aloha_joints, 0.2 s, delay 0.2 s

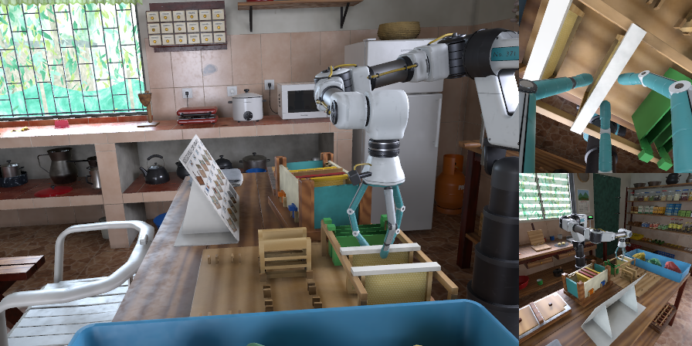R joints 80 15 -90 82 -100 86 -3, 506 66 117, 0 0 -100, -34 -94 0, 38, tips 0 -26 200, 22 13 200, -22 13 199. Torso joints 418. Base. Camera 1018 672 496, -36 -90 -26, -92 38 -4
[1.397, 0.265, -1.562, 1.436, -1.749, 1.508, -0.046, 0.22, 0.000, -0.026, 0.200, 0.022, 0.013, 0.200, -0.022, 0.013, 0.199, 0.418, 0.000, 0.000, 0.000]

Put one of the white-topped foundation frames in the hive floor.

[1.397, 0.266, -1.562, 1.436, -1.749, 1.508, -0.046, 0.07, 0.000, -0.010, 0.198, 0.011, 0.006, 0.199, -0.011, 0.006, 0.199, 0.418, 0.000, 0.000, 0.000]
